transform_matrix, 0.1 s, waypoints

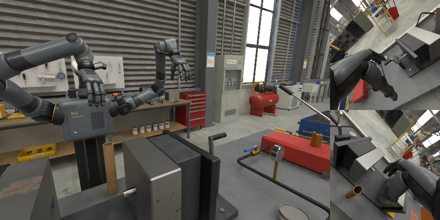R 441 22 447, 2 -7 -100, 99 16 1, 78, tips 17 -1 124, 28 93 125, 6 95 125, -17 94 121. L 397 459 528, 0 0 -100, -100 0 0, 96, tips 17 13 122, 29 -106 123, 6 -107 125, -18 -107 121. Camera 1129 -44 549, -85 48 -22, 50 87 -2
right matrix: -0.160 0.987 0.022 0.441 0.984 0.161 -0.071 0.022 -0.074 0.010 -0.997 0.447; gripper: 0.078; thumb: 0.017 -0.001 0.124; index: 0.028 0.093 0.125; middle: 0.006 0.095 0.125; ring: -0.017 0.094 0.121
left matrix: 0.000 -1.000 0.000 0.397 -1.000 0.000 0.000 0.459 0.000 0.000 -1.000 0.528; gripper: 0.096; thumb: 0.017 0.013 0.122; index: 0.029 -0.106 0.123; middle: 0.006 -0.107 0.125; ring: -0.018 -0.107 0.121

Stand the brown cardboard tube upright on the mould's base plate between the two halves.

right matrix: -0.325 0.944 0.052 0.444 0.933 0.330 -0.146 0.039 -0.155 0.001 -0.988 0.353; gripper: 0.071; thumb: 0.017 0.002 0.124; index: 0.028 0.090 0.125; middle: 0.006 0.091 0.125; ring: -0.017 0.090 0.121
left matrix: -0.001 -1.000 0.000 0.397 -1.000 0.001 0.000 0.459 0.000 0.000 -1.000 0.528
